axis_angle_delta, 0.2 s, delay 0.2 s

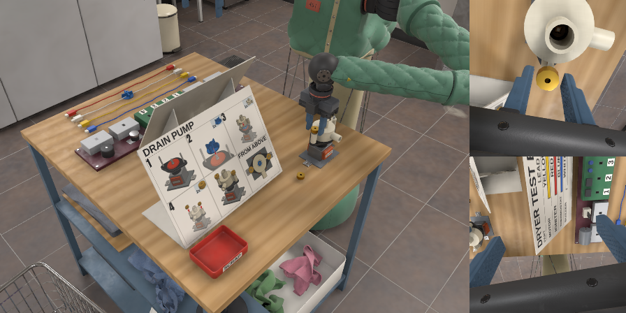R 750 -116 470, 0 0 -100, 0 -100 0, 110. L 666 242 141, 0 0 -100, 16 99 0, 34. Base. Camera 1681 645 948, -62 -43 -65, -57 82 0

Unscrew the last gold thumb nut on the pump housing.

right position: 0.0 0.0 -0.1; rotation: -0.69 0.72 0.01 0.1
left position: -0.1 -0.1 0.0; rotation: 0.00 0.00 -1.00 30.1; gripper: 1.9
base: 0.0 0.0 0.0
